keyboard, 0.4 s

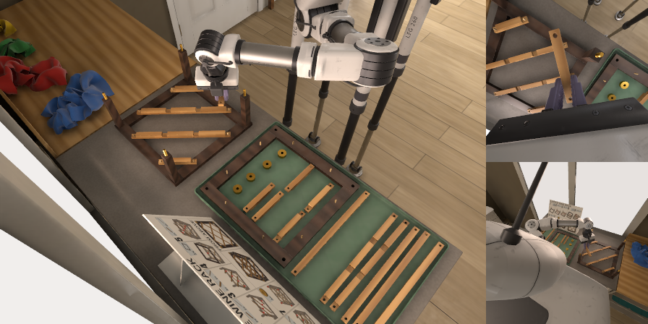R -94 754 720, 1 97 25, 100 0 -4, 15. Base. Camera 934, -3 84 54, 100 4 0

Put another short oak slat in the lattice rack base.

> a5 f85 w6 q1 x15
